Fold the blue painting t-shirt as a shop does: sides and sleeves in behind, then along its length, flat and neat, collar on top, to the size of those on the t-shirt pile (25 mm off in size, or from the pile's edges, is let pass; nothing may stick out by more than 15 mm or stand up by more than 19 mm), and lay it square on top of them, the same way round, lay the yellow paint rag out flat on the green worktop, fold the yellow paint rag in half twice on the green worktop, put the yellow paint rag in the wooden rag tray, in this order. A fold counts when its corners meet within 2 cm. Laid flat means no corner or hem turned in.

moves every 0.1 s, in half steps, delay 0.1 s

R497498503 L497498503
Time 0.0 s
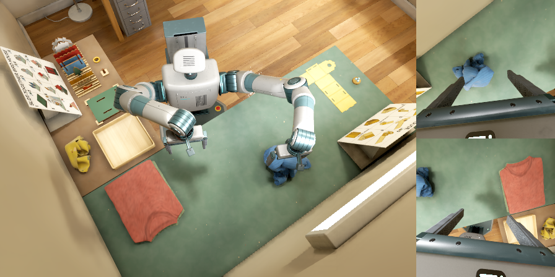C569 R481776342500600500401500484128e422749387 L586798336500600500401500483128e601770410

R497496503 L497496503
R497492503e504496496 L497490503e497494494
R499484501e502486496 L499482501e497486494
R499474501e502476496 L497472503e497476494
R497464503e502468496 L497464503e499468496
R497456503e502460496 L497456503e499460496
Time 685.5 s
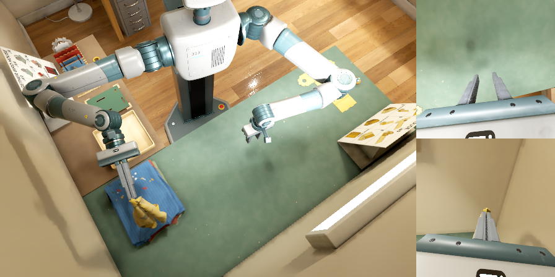C569 R442729284534524409406500465002e346734382 L556813368500600500410500457040e634742402

hold
hold
hold
hold
hold
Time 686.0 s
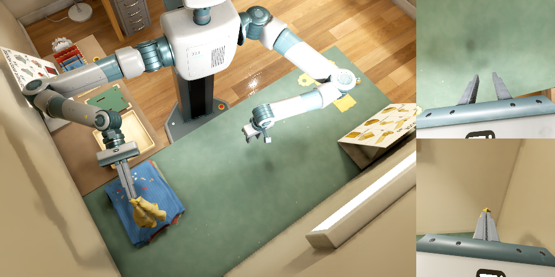C569 R442729284534524409406500465002e346734382 L556813368500600500410500457040e634742402

hold
hold
hold
hold
hold
hold
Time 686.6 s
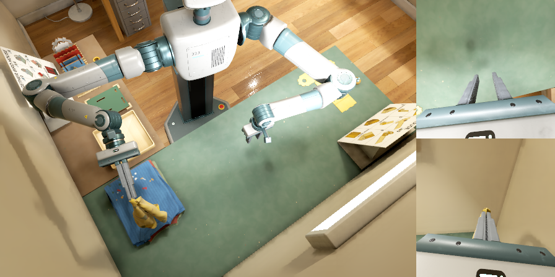C569 R442729284534524409406500465002e346734382 L556813368500600500410500457040e634742402

hold
hold
hold
hold
R497500503494496497500
R491504503487494495500
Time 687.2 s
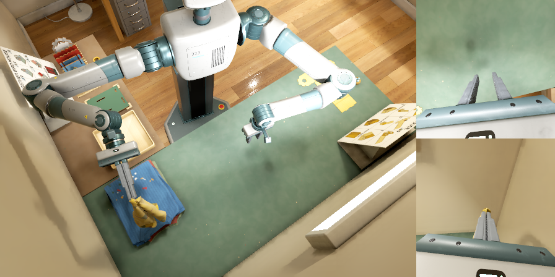C569 R442729284534523409406500465002e346734383 L556813368500600500410500457040e634742402

R484508501482490492500
R483508502481488491500
R483508502481488491500
R486506502481488491500
R487506501481488491500
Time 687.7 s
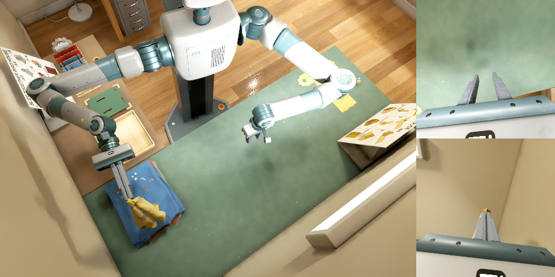C569 R439732284542509410409500458002e342744392 L556813368500600500410500457040e634742402

R492506500482488492500
R516504491487492495500
R543500479
R568496470
R575496463
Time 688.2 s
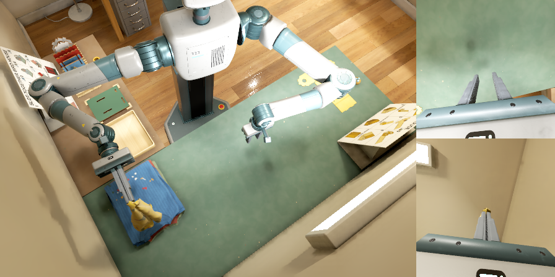C569 R443733280547500412412500453002e343743389 L556813368500600500410500457040e634742402

R575496463
R572498466
R572500466
R572500466
R573500464
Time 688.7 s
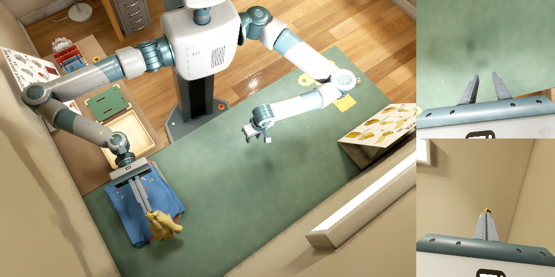C569 R459733271547500412412500453002e353725372 L556813368500600500410500457040e634742402

R573496464
R575496466e573432426
R570496470
R550496481e555452454
hold
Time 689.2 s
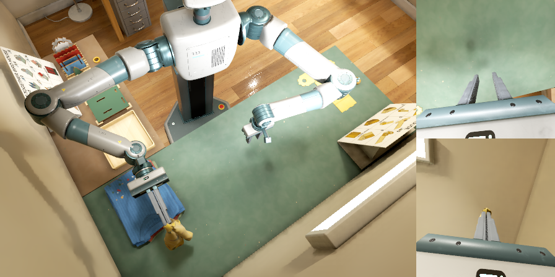C569 R473733263547500412412500453002e366712357 L556813368500600500410500457040e634742402

hold
R501496504
hold
hold
hold
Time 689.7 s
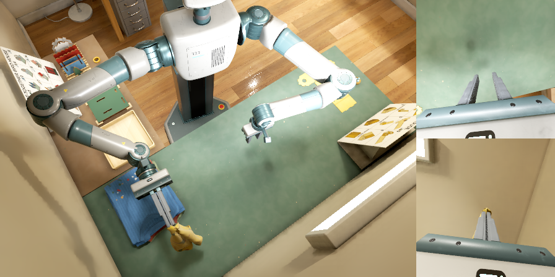C569 R474733263547500412412500453002e368711357 L556813368500600500410500457040e634742402

hold
hold
hold
hold
hold
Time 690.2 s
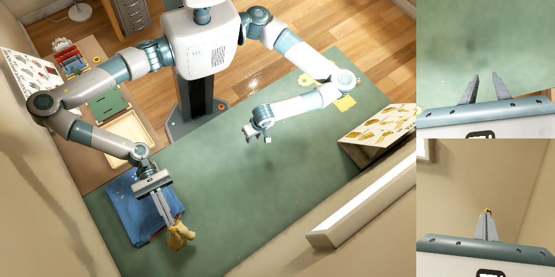C569 R474733263547500412412500453002e368711357 L556813368500600500410500457040e634742402

hold
hold
hold
hold
hold
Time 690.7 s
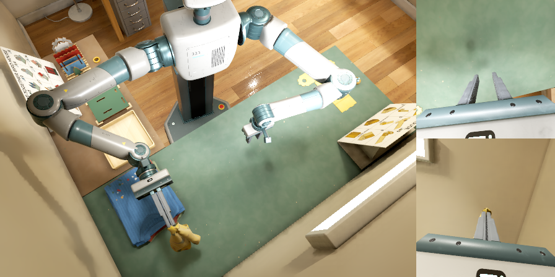C569 R474733263547500412412500453002e368711357 L556813368500600500410500457040e634742402

hold
hold
hold
hold
hold
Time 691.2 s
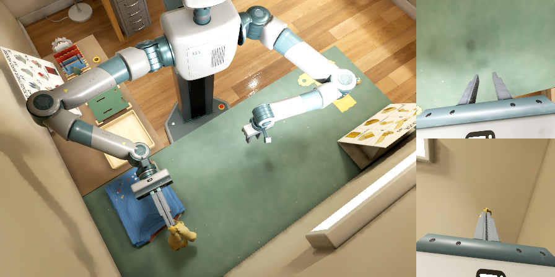C569 R474733263547500412412500453002e368711357 L556813368500600500410500457040e634742402

hold
hold
hold
hold
hold
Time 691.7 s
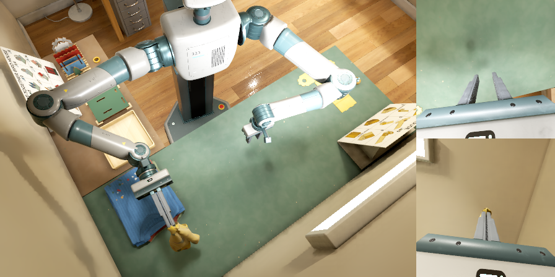C569 R474733263547500412412500453002e368711357 L556813368500600500410500457040e634742402

hold
hold
hold
hold
B500500502
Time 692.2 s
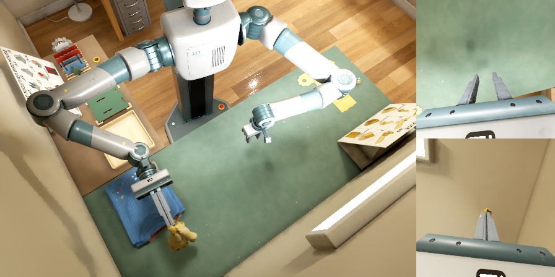C569 R474733263547500412412500453002e368711357 L556813368500600500410500457040e634742402

B500500511
B500500527
B500500543
B500500555
R506496503 B500500563
